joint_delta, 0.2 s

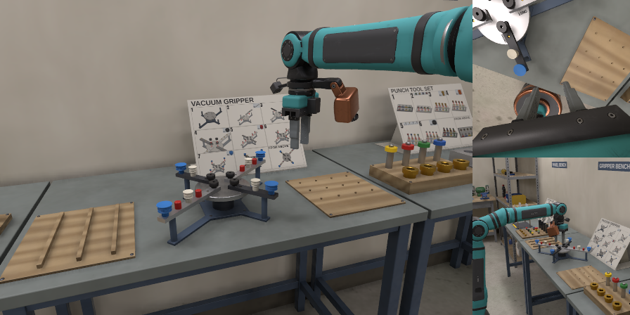R joints -4 0 90 0 90 153, 656 43 196, -1 0 -100, 52 -86 0, 46. Camera -25 487 412, 89 -35 -30, -37 -93 -2

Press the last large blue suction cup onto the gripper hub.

done
